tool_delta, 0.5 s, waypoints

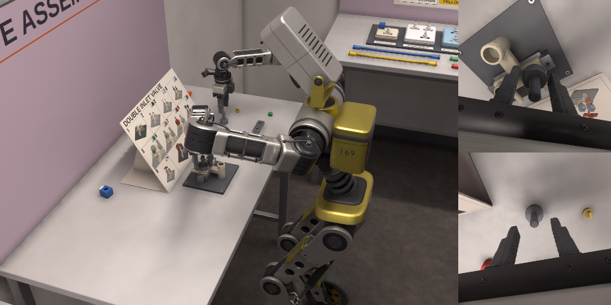R -49 1113 1880, 0 100 0, 34 0 94, 48. L -118 1118 1492, -1 100 0, -90 0 -44, 43. Base. Camera 1190, -1 58 81, 100 2 0

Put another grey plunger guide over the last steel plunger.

R500500500 L500500500500500376500 B500500500
